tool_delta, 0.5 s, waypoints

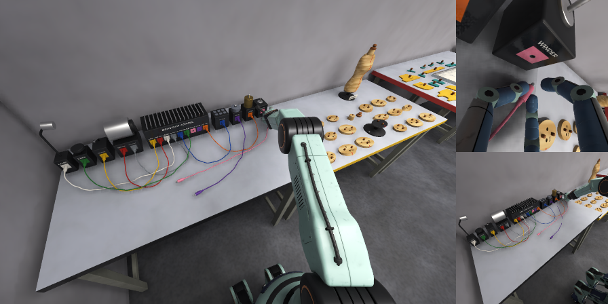R 249 653 871, 15 55 82, 90 -42 12, 17, tips 0 -13 146, 20 11 147, -12 7 146. Base. Camera 681, 0 75 67, 100 0 0

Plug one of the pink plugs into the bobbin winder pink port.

R498501496500500500496t500503498i500500500m503497499 B500500500
